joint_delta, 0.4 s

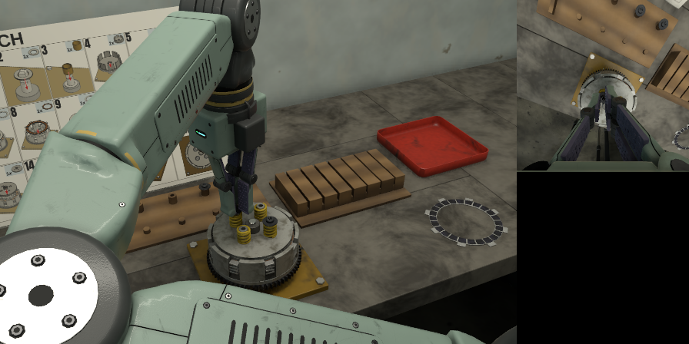R joints -64 105 73 111 70 99 -66, 657 44 117, 0 0 -100, 26 -96 0, 7. Torso joints 569. Base. Camera 167 286 538, 71 -41 -57, -51 -86 -3

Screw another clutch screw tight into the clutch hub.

R503496497500505506997498 T499 B500500500
